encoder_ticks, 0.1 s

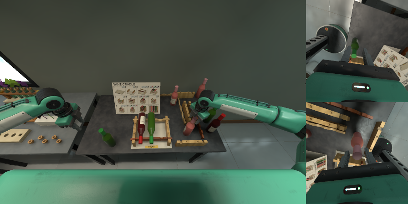R joints 65 58 -85 114 71 -81 -59, 493 -279 225, 0 0 -100, -89 -45 0, 48. L joints 32 82 -40 130 79 -88 -40, 400 398 323, 0 0 -100, 99 10 0, 37. Torso joints 799. Base. Head 0 49. Camera 132 1 827, 65 0 -76, 0 -100 0
2782,2703,1081,3348,2851,1131,1375,48,2407,2979,1593,3523,2951,1048,1598,37,799,0,0,2048,2047,2609

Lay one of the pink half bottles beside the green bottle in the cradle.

2781,2703,1081,3347,2851,1131,1373,8,2407,2979,1593,3523,2951,1047,1598,37,799,0,0,2048,2049,2610
